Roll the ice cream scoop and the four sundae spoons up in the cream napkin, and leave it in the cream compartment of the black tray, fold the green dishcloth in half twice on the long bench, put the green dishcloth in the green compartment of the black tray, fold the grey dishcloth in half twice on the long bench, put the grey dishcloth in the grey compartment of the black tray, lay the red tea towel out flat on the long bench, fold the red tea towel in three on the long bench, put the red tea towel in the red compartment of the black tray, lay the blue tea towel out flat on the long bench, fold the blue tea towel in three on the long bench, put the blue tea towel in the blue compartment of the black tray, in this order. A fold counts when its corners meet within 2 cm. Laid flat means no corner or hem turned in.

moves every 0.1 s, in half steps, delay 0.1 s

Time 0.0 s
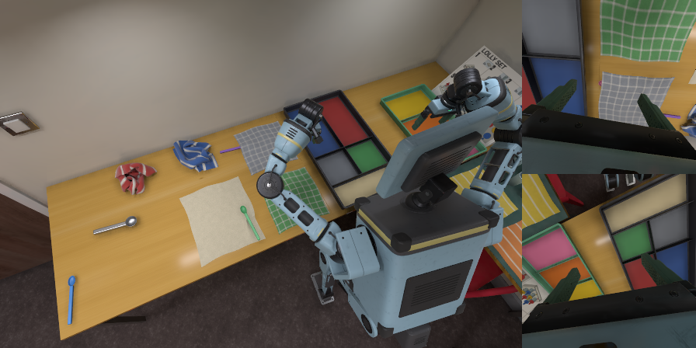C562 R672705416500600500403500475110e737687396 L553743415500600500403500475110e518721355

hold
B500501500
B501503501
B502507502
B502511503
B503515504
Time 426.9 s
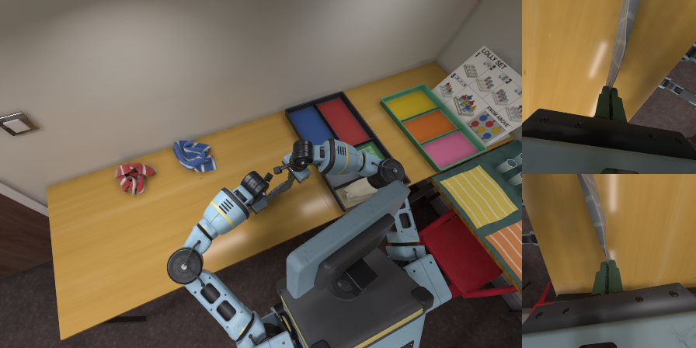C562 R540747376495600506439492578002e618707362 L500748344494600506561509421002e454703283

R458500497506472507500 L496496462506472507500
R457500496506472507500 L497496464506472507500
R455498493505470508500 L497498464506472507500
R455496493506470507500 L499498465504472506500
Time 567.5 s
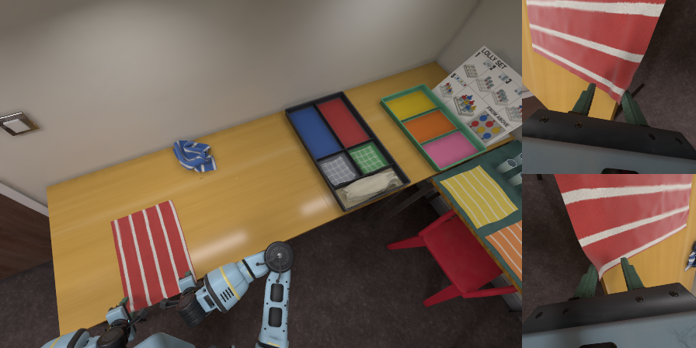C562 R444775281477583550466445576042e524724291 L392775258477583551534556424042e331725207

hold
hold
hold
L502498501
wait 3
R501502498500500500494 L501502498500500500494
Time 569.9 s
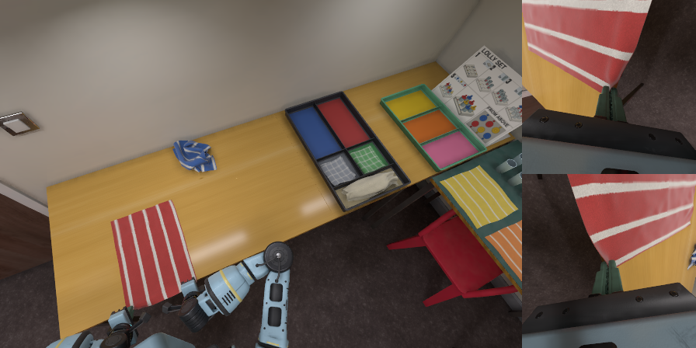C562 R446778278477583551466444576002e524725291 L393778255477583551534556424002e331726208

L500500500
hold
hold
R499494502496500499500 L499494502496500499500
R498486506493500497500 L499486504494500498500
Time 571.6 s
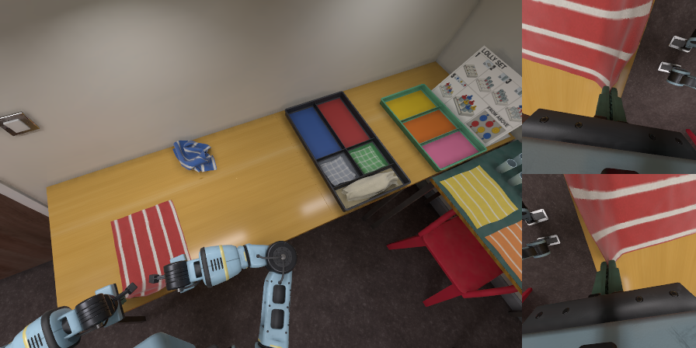C562 R443762287492598516459482590002e523716291 L390762263492598517540518410002e332717208

R498494506494500498500 L497494503494500498500
L499498502
R500500500
hold
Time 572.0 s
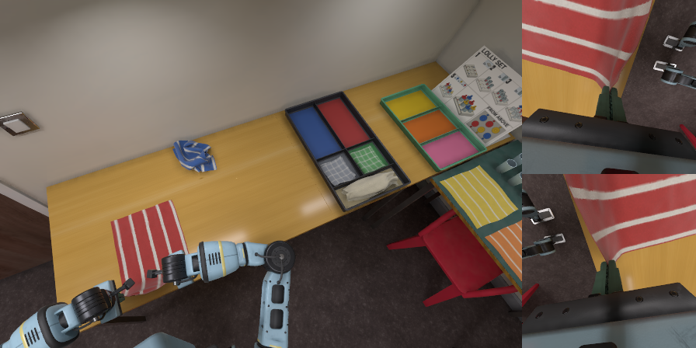C562 R443761287494599513459486590002e522716291 L390761264494599513540514410002e333717209

B501500500
L500500500498500499500 B509499500
B524499500
B539499500
L495506507 B549499500
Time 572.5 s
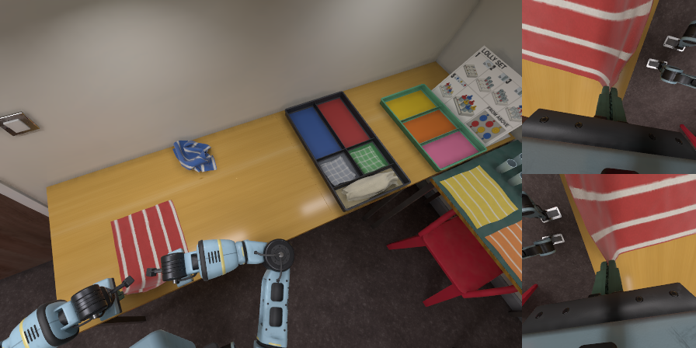C562 R441760290494599513459485590002e520716295 L389761267494599513540514410002e331717213

B552498499
B548498499
B537499500
B521500500
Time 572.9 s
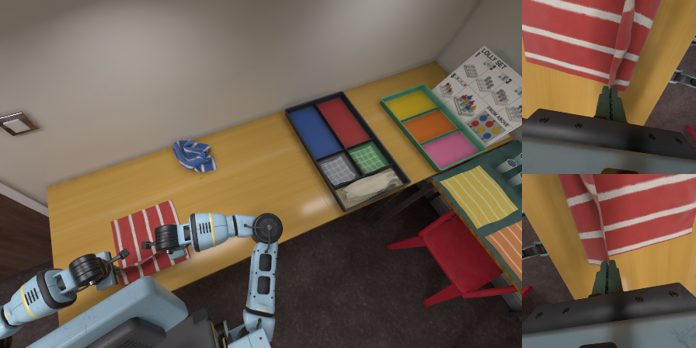C562 R433761312494599512460486590002e512716315 L380762288494599512540513409002e323717233

hold
hold
hold
hold
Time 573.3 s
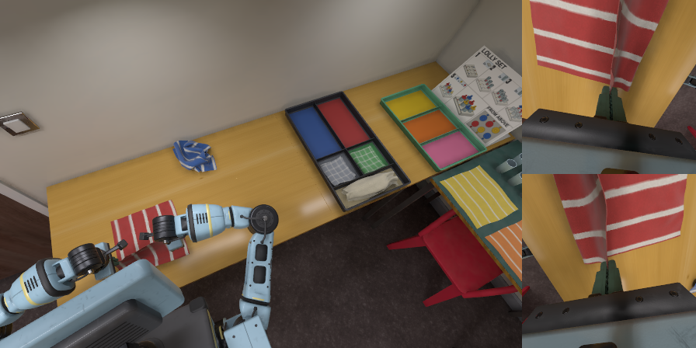C562 R431761316494599513460486590002e510716320 L378761292494599512540514409002e321717238

hold
hold
hold
hold
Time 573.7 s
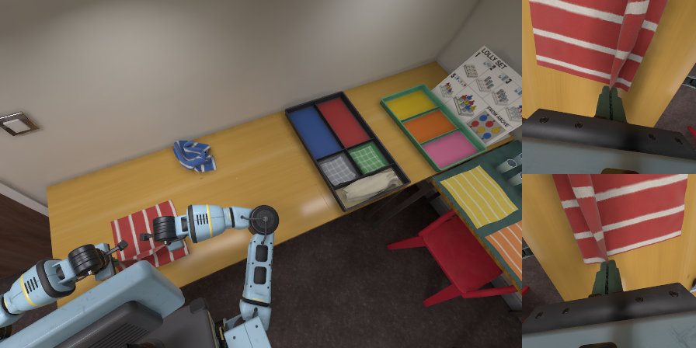C562 R431761316494599513460486590002e510716320 L378761292494599512540514409002e321717238

hold
hold
R499504502494500498500 L499504502494500498500
R496508505489500496500 L498508506489500496500
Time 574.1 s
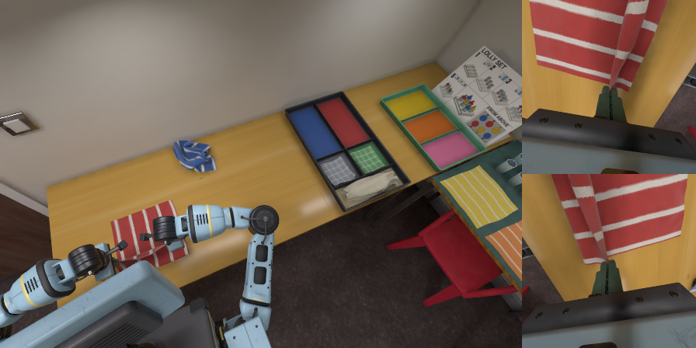C562 R431761316494599513460486590002e510716320 L378761292494599512540514409002e321717238

R494512510482500491500 L494512510482500491500
R492516514478500489500 L492514514478500489500
R492518516476500489500 L492516516476500489500
R490516515474500490500 L492516516476500491500
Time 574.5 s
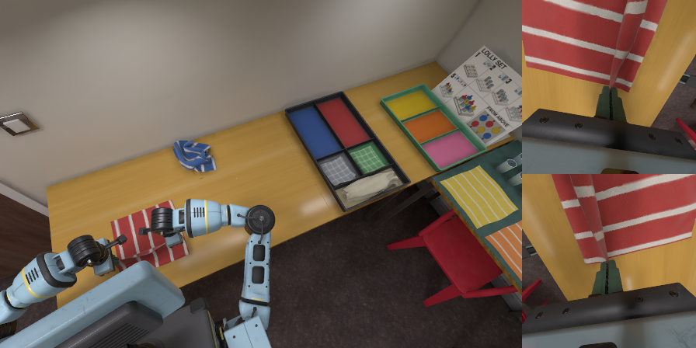C562 R430763318500600501459499591002e507718320 L377764294500600500541500409002e323719240

R490514513474500490500 L492516516476500491500
R490516513476500489500 L492516514476500491500
R490518515476500489500 L493516512476500491500
R489518513476500489500 L493516512476500489500e522502521
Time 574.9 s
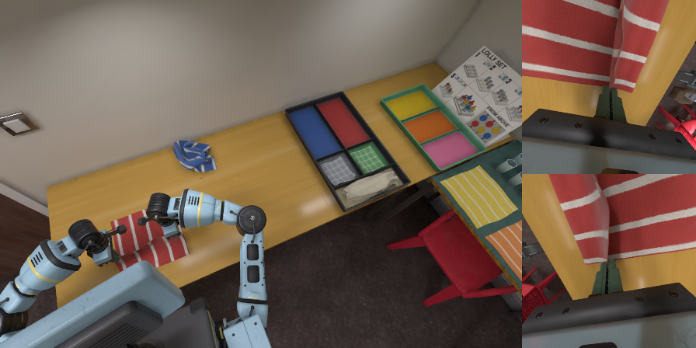C562 R428767322508598482460520590002e499721321 L375767298508598482540480410002e327723245

R491520512476500489500e460504497 L494520510476500489500e522494519
R494520510476500489500e459494495 L494520510476500489500e525496523
R494518510476500489500e457496494 L494522510476500491500e533498526
R494520510476500491500e454500493 L494522510476500491500e536500529
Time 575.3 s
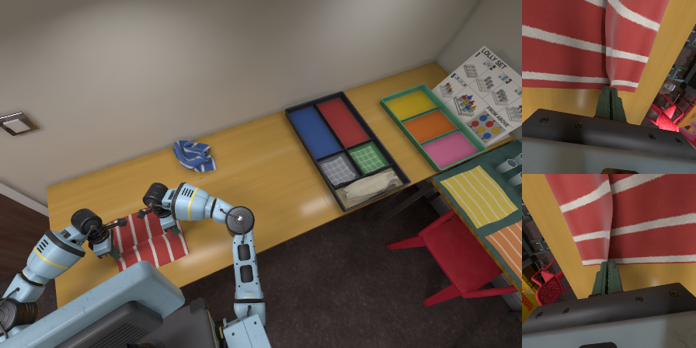C562 R426771324516592464463539584002e490723320 L374771300516592464537461416002e332723250

R494522510476500491500e450504491 L496520511478500491500e539504528
R494520510478500489500e447508488 L494520510478500491500e541510527
R495516507484500492500e455510489 L495516509482500491500e537508525
R499514504488500493500e469510492 L498512506488500493500e531506519
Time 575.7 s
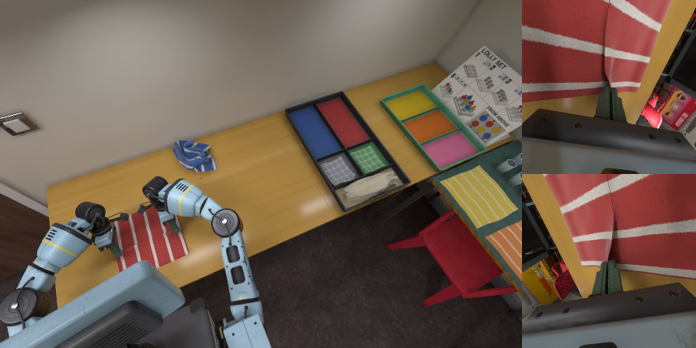C562 R424775326523583448466556575002e479724318 L372776302522583449534444424002e340724256

L499506502494500498500
hold
hold
L500500500498500499500
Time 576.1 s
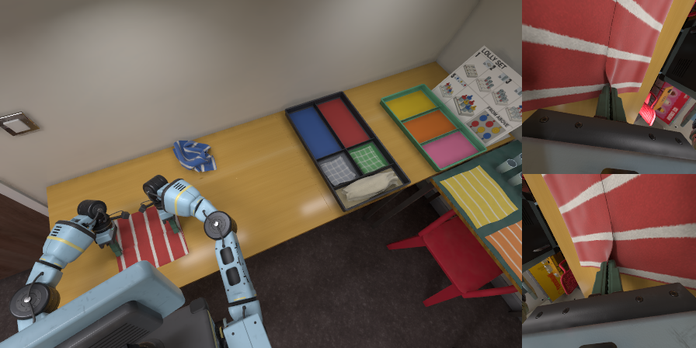C562 R424777327525579444468561572002e475725317 L372777303525579444532439428002e344725259

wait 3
R500500500
hold
L501500498
hold
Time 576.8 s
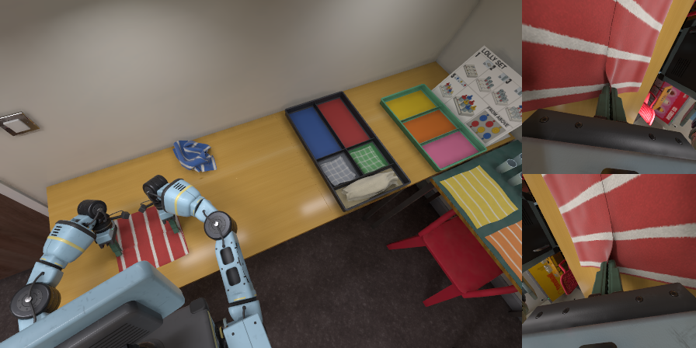C562 R424777327525579444468561572002e475725317 L372777303525579444532438428002e344725259

hold
hold
R501498496500500500514 L501498496500500500515
R504496495500500500516e506490502 L502496494500500500516
R505494493e507488503 L503494493
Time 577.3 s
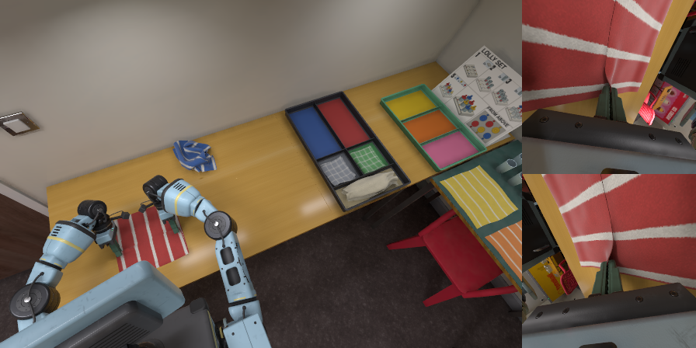C562 R424777327525579444468561572006e476725317 L372777303525579444532438428004e344725258

R503494493e507492503 L502492494
R501490498e502492501 L498488499
R498484506 L495482509
R496482509 L495482513
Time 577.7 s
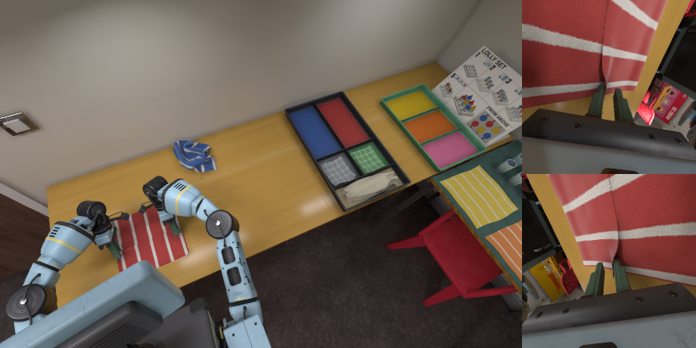C562 R425775326525579444468561572018e477723317 L372775302525579444532438428018e343724258

R496482511498500499505 L495484513500500500505e516488508
R495482513 L496484511e514486508
R493484512502500501500 L496482511e516482504
R496484511507498505500 L494484510507500503500e501480498
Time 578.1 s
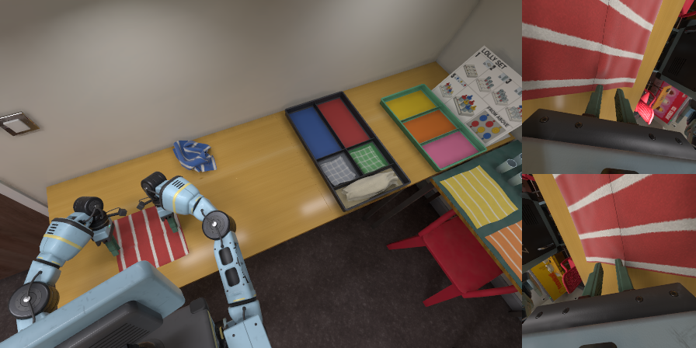C562 R424771328525579444468562572023e474721316 L371771304525579444532439428023e346721259

R496484509514500508503e516470504 L496486509514500508503
R496480511522500511500 L495482513522500511500
R494474515529500513505 L493474517530500512505
R493470519531500514500 L493468519533500515500
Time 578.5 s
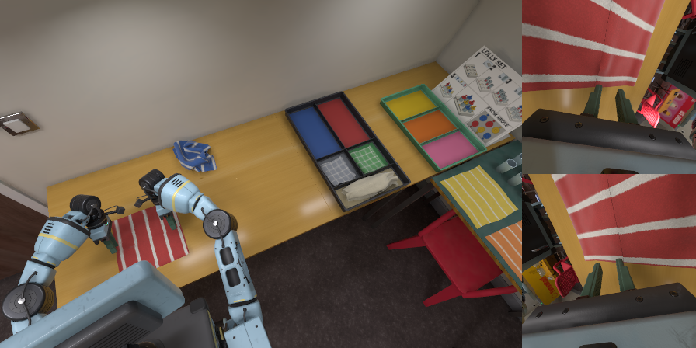C562 R423768330521585452465553578026e477716316 L370768307521585452535447422026e344716258

R493466519531500514505 L493468519533500515505
R490462520533500515500 L492462521531500514500
R489458522533500515505 L489456522532500512505
R489458522531500514500 L491456522532500512500
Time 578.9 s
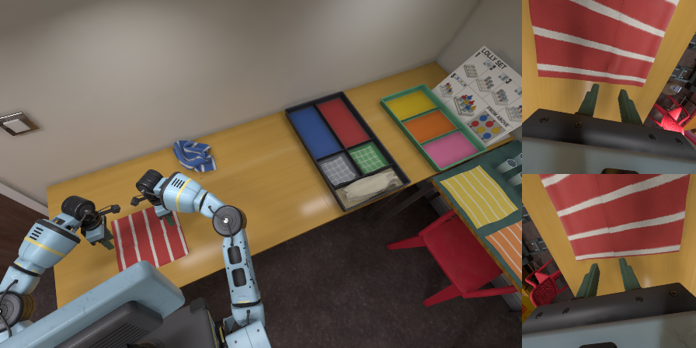C562 R421760335511596474461528587036e485707317 L369761311511596474539472413036e339707252

R491460522529500513503 L491458522531500514503
R493468519525500512500 L493466519525500512500
R494476515519500507500 L495474513519500507500
R495486509509500504500 L497488507509500504500
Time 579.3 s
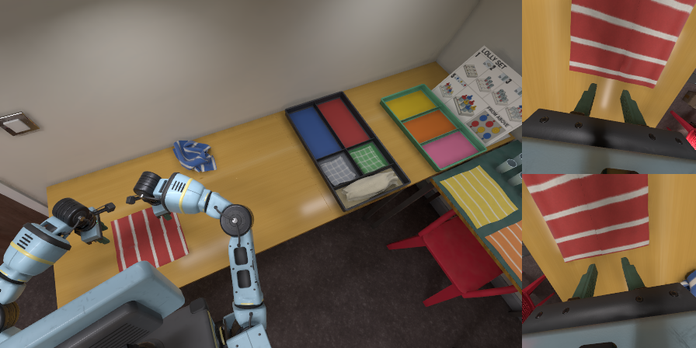C562 R419752339501600496459505591044e491700315 L367752316501600496541496409044e336699247

hold
hold
L500500500
hold
hold
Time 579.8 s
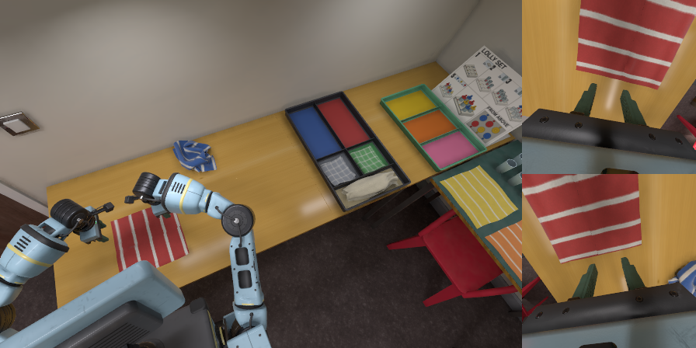C562 R418750340500600500459500591044e491699315 L366750317500600500541500409044e335698246

B496500500
B484500500
B468500500
B455500500
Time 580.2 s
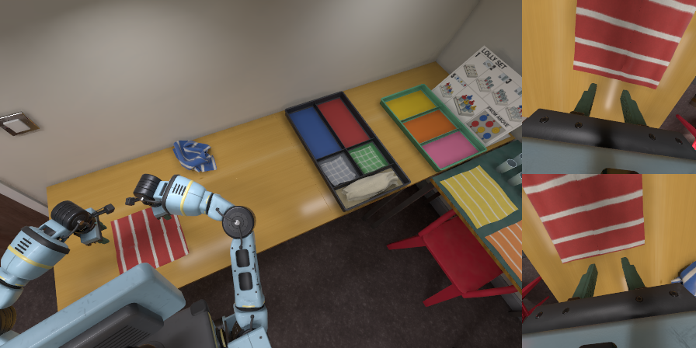C562 R420751337500600499459501591044e492699313 L368751314500600499541499409044e336698244

B448499500
B448499501
B454500501
B466500500
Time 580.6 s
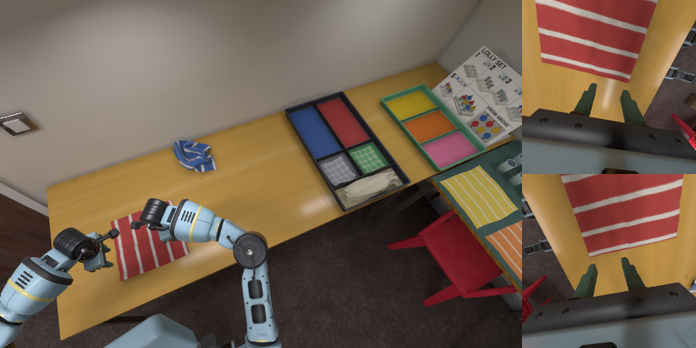C562 R429750316500600500459500591044e501699294 L377750292500600500541500409044e345698224

B482500500
hold
hold
hold
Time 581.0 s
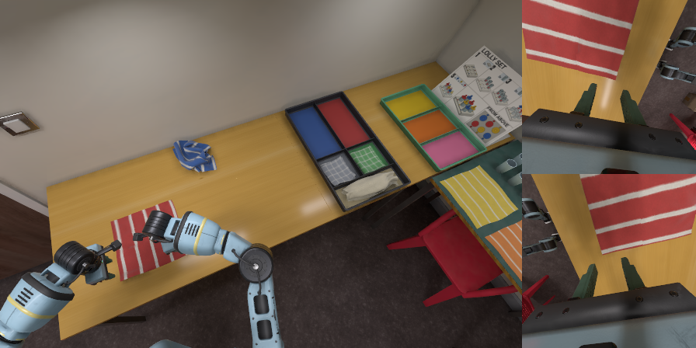C562 R432750310500600500459500591044e505699285 L380750286500600500541500409044e349698215

hold
hold
hold
hold
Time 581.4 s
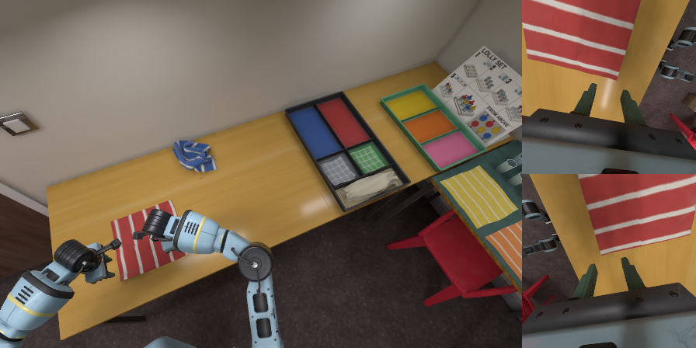C562 R432750310500600500459500591044e505699285 L380750286500600500541500409044e349698216

R499512502 L499510504
R499524504 L498522506
R499538508 L496538511
R498546510 L494550515
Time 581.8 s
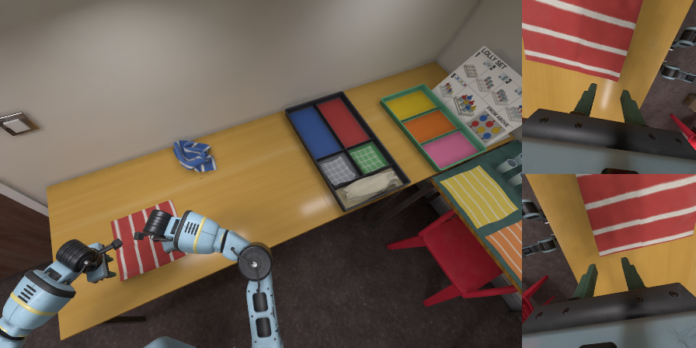C562 R432754311500600500459500591044e505700286 L379753287500600500541500409044e349700216

R498550512 L494552515
R498552512 L496550511
R496552509 L495552509
R497554507 L495558507
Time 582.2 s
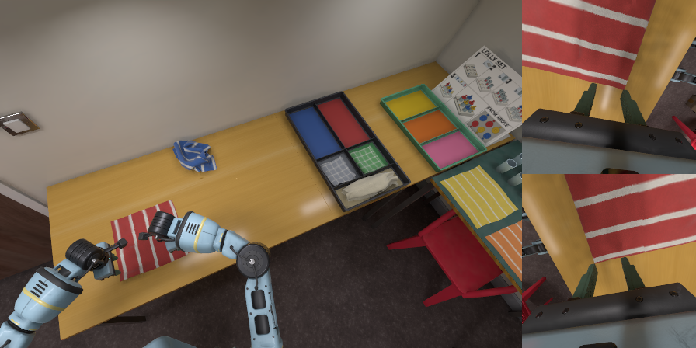C562 R431765313500600499459500591044e504705287 L378765290500600500541500409044e349705219

R497554507 L496558505
R498552506 L497554503
R497542501500502500500 L497542501
R498530499 L497528501
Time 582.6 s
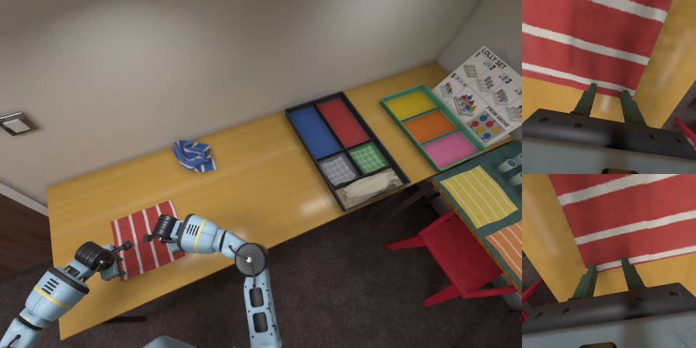C562 R430776314500600499459501591044e503711289 L377777291500600500541500409044e348712220

R498516499 L499514502
hold
hold
hold
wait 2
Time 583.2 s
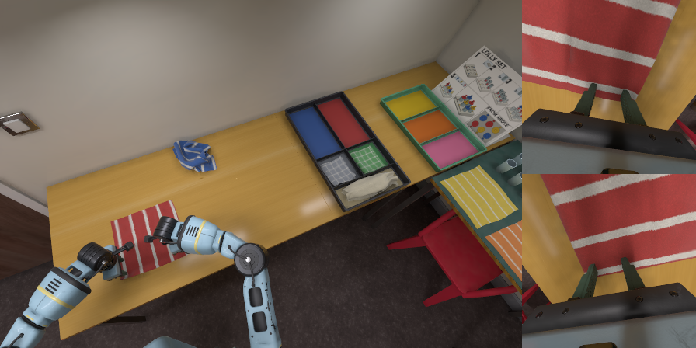C562 R430779314500600500459500591044e502713289 L377779291500600500541500409044e348714221

hold
L499500502
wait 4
R500502500 L500504500
R500504500
R500506500 L500506500
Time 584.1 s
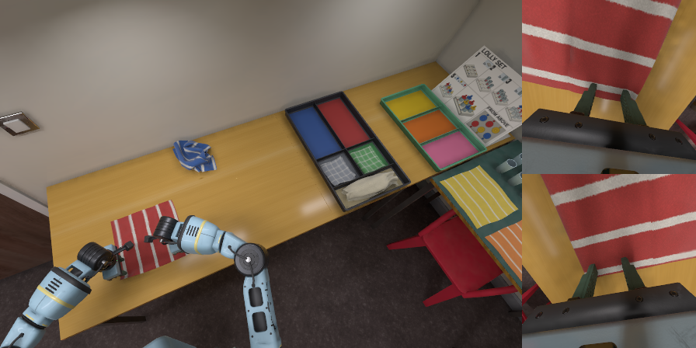C562 R430779314500600500459500591044e502714289 L377780291500600500541500409044e348714221

R501506498 L501506496
R505506493 L504504491
R508506484 L506504485
R511506476 L511504478
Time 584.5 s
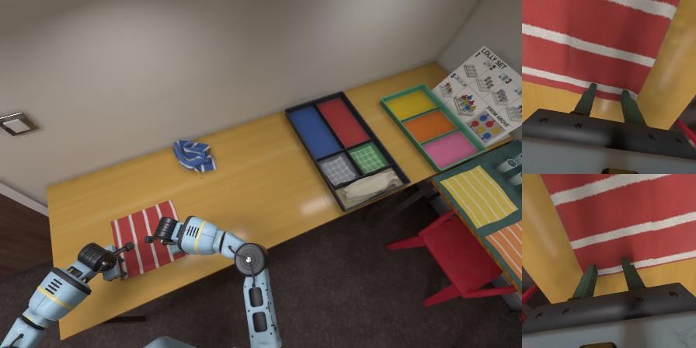C562 R430779314500600500459500591044e503714289 L377780291500600500541500409044e348714220

R513506473 L513504473
R513504473 L513504473
R513504473 L511504472
R513506473500500500500 L513504473
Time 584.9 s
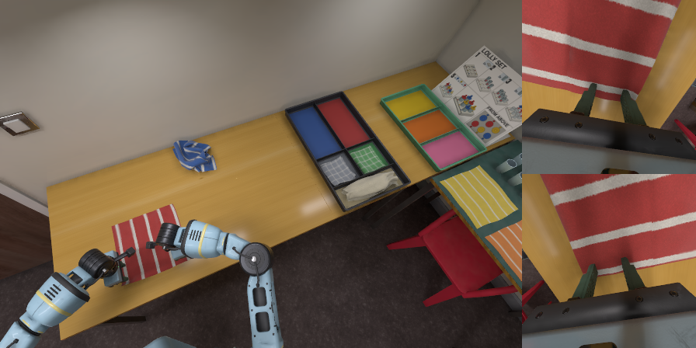C562 R433779308500600500459500591044e507712289 L380780286500600500541500409044e345713218

R512504470 L513504473
R513504471 L511504472
R513504473 L512504470
R513504473 L512504470
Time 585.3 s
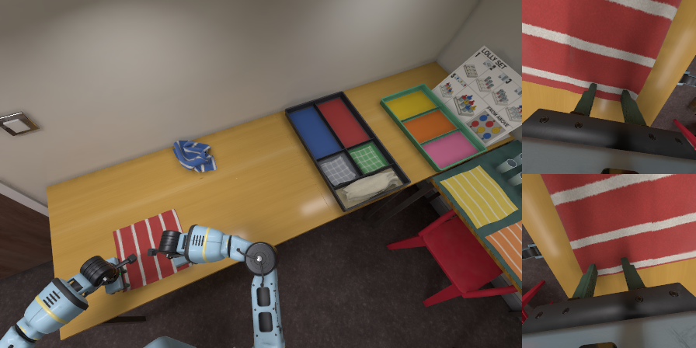C562 R435779302500600500459499591044e510711289 L382780280500600500541500409044e342712215

R513504473 L513504473
R513504473 L513504473
R513504473 L513504473
R513504471 L511504472
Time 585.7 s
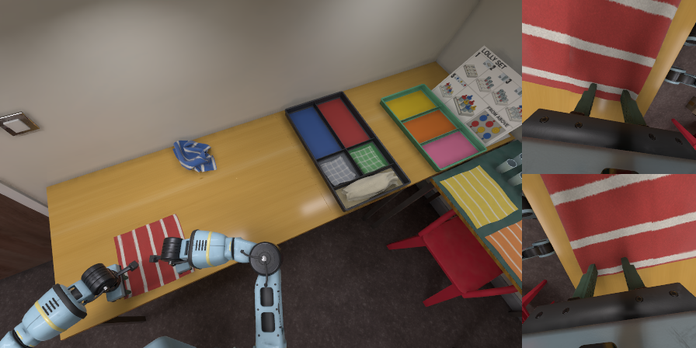C562 R438779297500600500459500591044e514711289 L385780274500600500541500409044e340711213

R512504470 L513504473
R511504472 L513504471
R513504473 L513504471
R513504471 L513504471
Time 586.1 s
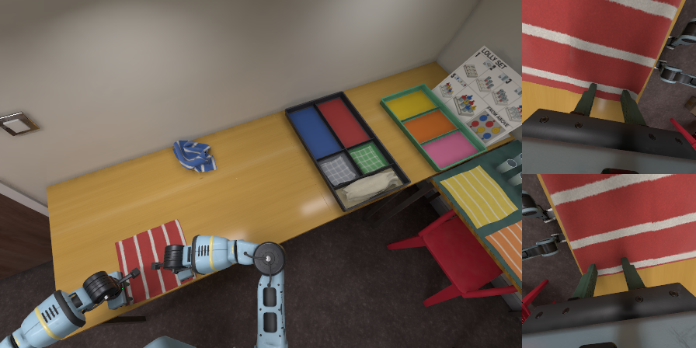C562 R440779291500600500459500591044e516710289 L388780268500600500541500409044e338710210

R512504475 L512504475
R508504479 L508504479
R505504487 L504504489
L502504494
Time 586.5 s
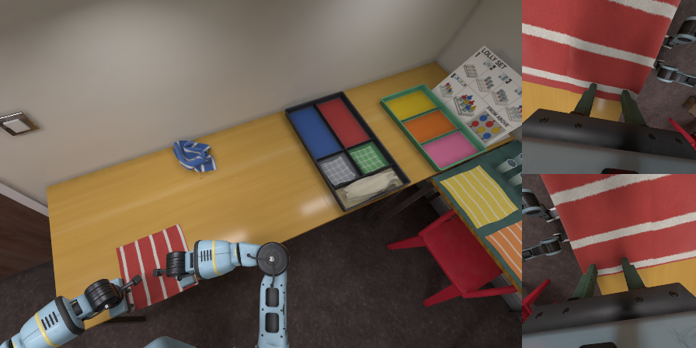C562 R443779286500600500459500591044e518710289 L390780263500600500541500409044e337710209

hold
hold
hold
R502496501502500501504 L498494499504500501504
R502486501506500502509 L499486497507500503509
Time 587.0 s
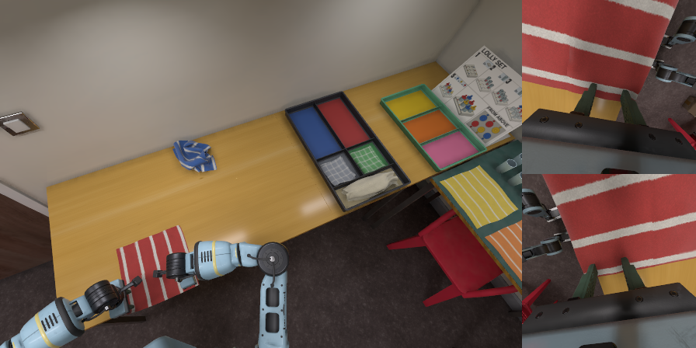C562 R443779285500600500459500591044e519710289 L390780263500600500541500409044e337710209

R502476494513500505500 L504476491513502505500
R506472485519500507500 L509472482518502509500
R511480476522500511500 L513480473522500511500
R515494473524498511500 L514492469522500509500
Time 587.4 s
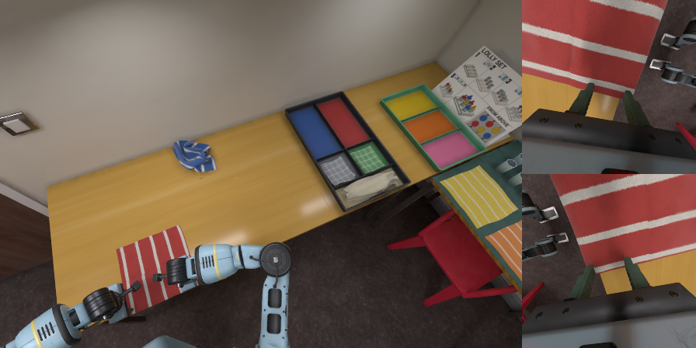C562 R444775284496600509460490591053e521706288 L391775261495599509540510409053e336706206

R513508473524500509500 L513506471524500511500
R508518475524500509500 L509518476525498512500e503492499
R504528484524500511500e491500501 L507530483524500511500e504500506
R501536496524500511504 L502536494522500509504e508514514
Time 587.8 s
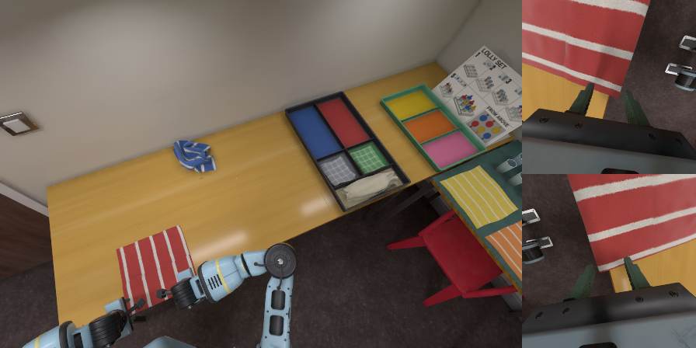C562 R446776278488596527461471587053e523704287 L394776254487595527539530413053e335703204

R495528513524500509500 L496532509524500509500e507518516
R489516524526500510500 L489520522525500512500e509516516
R489508524522500511500 L489510524522500511500e503508510
R491504518516500508496 L491502518517500507496
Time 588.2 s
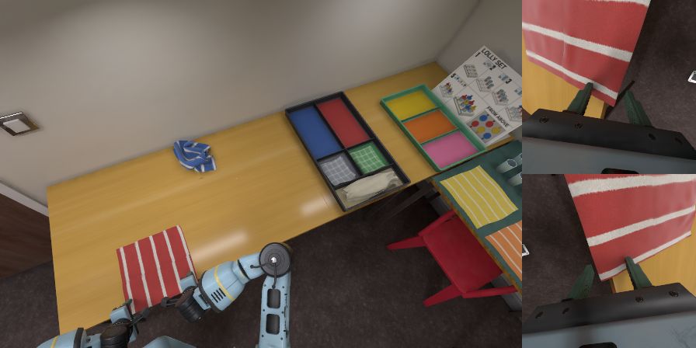C562 R445782280481588544464452580057e520706288 L393782256480587544536549420057e336706207

R496496511509500504500 L495496509509500504500
R499490502504500501492 L499490502504500501496
R501484498 L501484498
R503480497500500500495 L501480498500500500496
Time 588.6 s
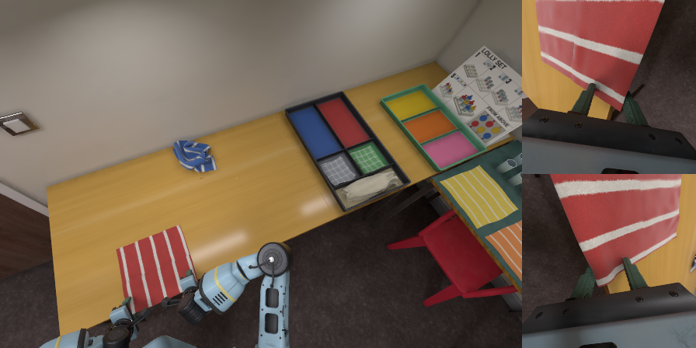C562 R444781282477583551466444576049e520707288 L392782258477583551534556424048e337707207

R503476499 L501478498
R502478501 L503478499
R503484499 L500482500
R503488499 L498488499
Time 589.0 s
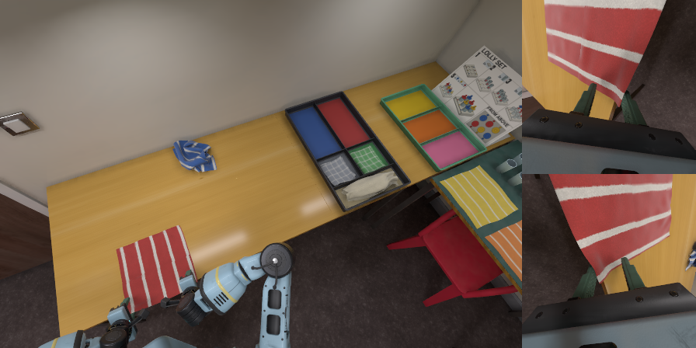C562 R445776282477583551466444576044e522704287 L392777258477583551534556424044e336704206

R501492498 L498494499
R500498500500500500503 L500498500500500500503
R500500500
R500500500500500500495 L500500500500500500494
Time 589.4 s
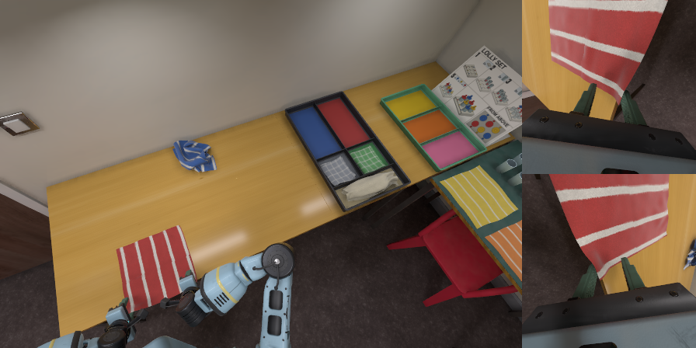C562 R445775282477583551466444576047e522703287 L392775258477583551534556424048e336703205

hold
hold
hold
R500502500500500500494 L503500499500500500494
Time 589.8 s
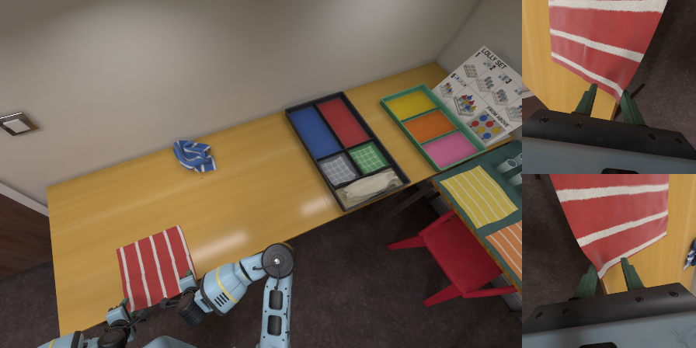C562 R445775282477583551466444576042e522703287 L392775258477583551534556424042e336703205

R500504500 L503502499
R501506498500500500494 L501502498500500500494
R499504497
R499504497500500500494e494496500 L501502498500500500494
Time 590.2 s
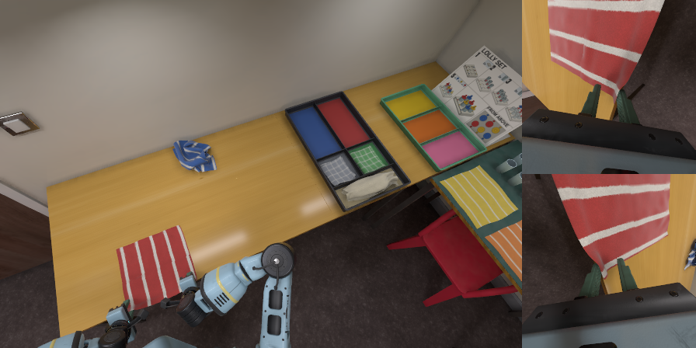C562 R445775282477583551466444576030e522704287 L392776257477583551534556424030e336703205

R500502496 L503504499
R501504496500500500494 L503506497500500500494
R504506495 L501506496
R502504494500500500494 L501504496500500500494
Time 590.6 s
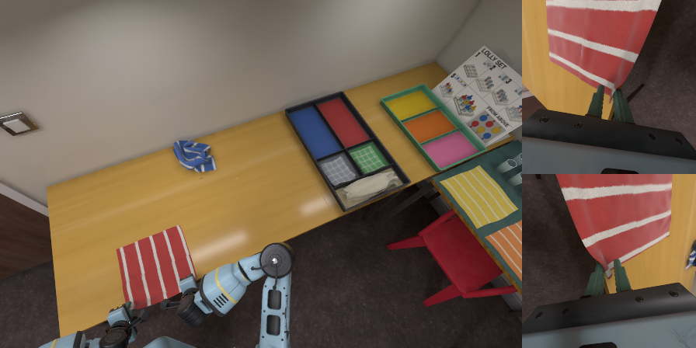C562 R445776281477583551466444576018e521704287 L392776257477583551534556424018e337703206

R502502494 L502502494
R502504494500500500496 L502504494500500500496
R504504495 L502504494
R504504495500500500497 L502504494497500501497
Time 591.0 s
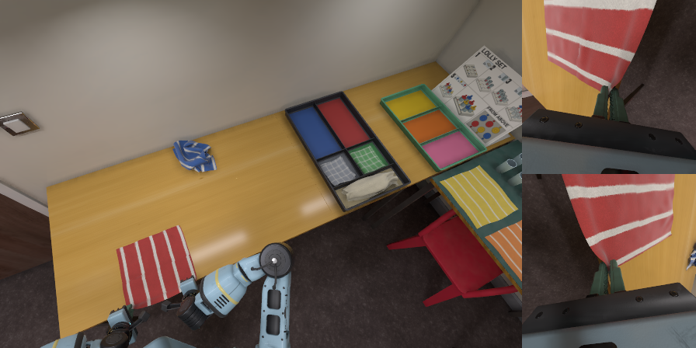C562 R446777280477583551466444576006e521704287 L393777256477583551534556424006e337704206

R502504494 L502502494
L501502498500500500500
hold
R500500500500500500497 L500500500500500500497
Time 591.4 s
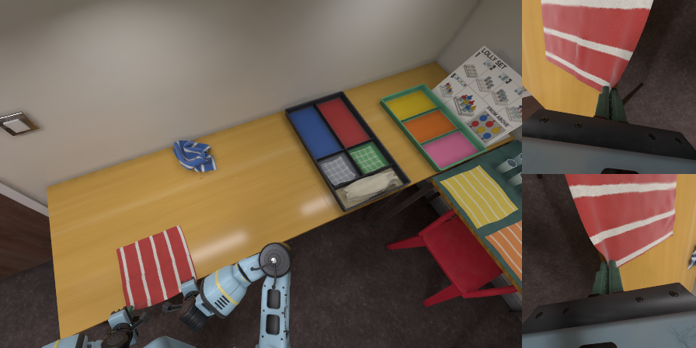C562 R446778279477583551466444576003e521705288 L393778255477583551534556424002e337704206

L500500500
hold
hold
R499494502496500499500 L500494500496500499500
R499484504493500495500 L499486502493500497500
